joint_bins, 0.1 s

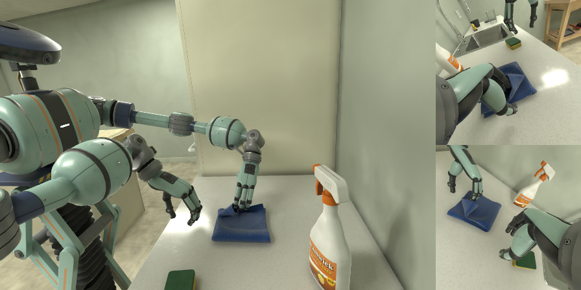R joints 80 37 -89 123 -136 90 -89, 499 -91 1035, -2 1 -100, 100 -7 -2, 45, tips 15 17 124, 21 76 125, 4 76 125, -12 77 121. L joints 74 15 -77 37 113 -82 -65, 619 100 960, -29 0 -96, -5 100 2, 45, tips 15 -17 124, 21 -77 125, 4 -77 126, -13 -77 121. Torso joints 501. Camera 740 -601 1401, -22 92 -31, 97 19 -12

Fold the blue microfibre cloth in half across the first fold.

128 128 128 128 128 128 128 119 128 128 128 128 128 128 128 128 128 128 128 128 131 128 125 131 125 123 138 120 128 128 128 128 128 128 128 128 128 128 128 128 128
